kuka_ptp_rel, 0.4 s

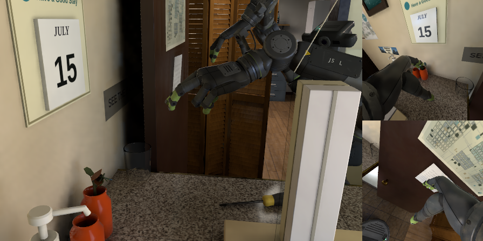R joints 144 9 -85 79 -76 100 -108, 367 42 1388, 0 0 -100, 100 0 0, 96, tips 15 -12 123, 21 106 124, 4 106 125, -13 107 122, -28 104 102. L joints 18 119 3 100 90 -51 69, 457 500 1336, 54 -17 -82, -67 -67 -31, 94, tips 15 7 125, 24 -102 125, 6 -102 125, -10 -40 66, -21 -39 59. Torso joints 330. Camera 387 1175 1522, 13 -94 -31, -99 -13 0

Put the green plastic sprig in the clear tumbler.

L: PTP_REL {A1 -9.05, A2 -3.10, A3 -0.55, A4 -1.41, A5 -19.86, A6 6.58, A7 27.87}
L: GRIP(84.7)
L: SET_thumb({thumb_x 0.0, thumb_y -3.1, thumb_z 0.9})
L: SET_index({index_x -0.1, index_y 2.7, index_z 0.5})
L: SET_middle({middle_x 0.0, middle_y 3.0, middle_z 0.0})
